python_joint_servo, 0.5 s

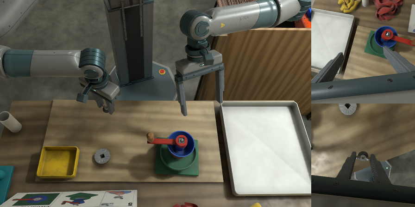R joints 71 55 -83 127 -104 89 124, 471 -263 120, 0 0 -100, -79 -62 0, 41. L joints 86 21 -86 113 58 -95 -89, 634 29 242, 48 2 -87, 3 -100 0, 116. Torso joints 803. Base. Camera 953 -262 958, -45 19 -87, 34 94 2
right.servo_j([1.239, 0.958, -1.457, 2.217, -1.822, 1.556, 2.156])
right.gripper.move(0.041)
left.servo_j([1.498, 0.367, -1.504, 1.972, 1.012, -1.658, -1.550])
left.gripper.move(0.116)
torso.move(0.803)
base.move(0.000, 0.000, 0.000)

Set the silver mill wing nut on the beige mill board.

right.servo_j([1.064, 1.076, -1.525, 2.260, -2.015, 1.417, 2.389])
right.gripper.move(0.030)
left.servo_j([1.487, 0.054, -1.473, 1.473, 1.107, -1.695, -1.488])
